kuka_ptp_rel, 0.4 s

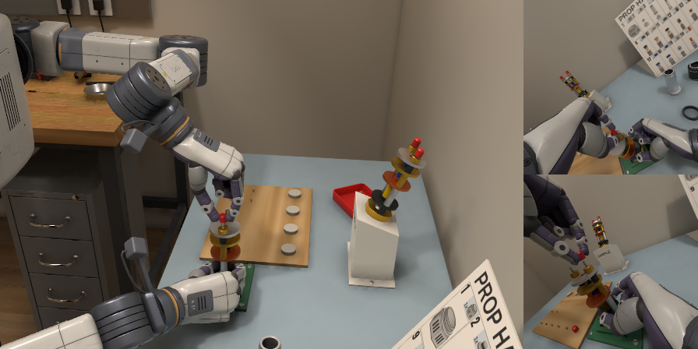R joints 15 44 -29 107 87 -25 28, 538 -107 864, 5 93 -36, 99 -1 12, 7, tips 22 32 123, 17 63 125, 6 44 70, -10 41 62, -21 40 56. L joints 87 1 -80 93 46 -98 84, 538 -119 985, 7 0 -100, -100 0 -7, 1, tips 16 -36 124, 16 -59 125, 7 -44 66, -10 -42 59, -21 -40 54. Torso joints 630. Base. Camera 677 -840 1475, -9 86 -50, 99 11 1

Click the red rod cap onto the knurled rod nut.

R: PTP_REL {A1 0.03, A2 -0.02, A3 -0.03, A4 -0.02, A5 -0.05, A6 -0.01, A7 0.04}
R: GRIP(0.0)
R: SET_thumb({thumb_x 1.0, thumb_y 9.8, thumb_z -2.2})
R: SET_index({index_x 1.0, index_y -9.7, index_z -2.2})
R: SET_middle({middle_x 0.0, middle_y 0.0, middle_z -3.2})
R: SET_ring({ring_x 0.3, ring_y -0.3, ring_z -2.6})
R: SET_little({little_x -0.4, little_y 1.1, little_z -2.0})
L: PTP_REL {A1 -0.51, A2 0.14, A3 -0.33, A4 0.20, A5 -0.46, A6 0.26, A7 0.22}
L: GRIP(0.0)
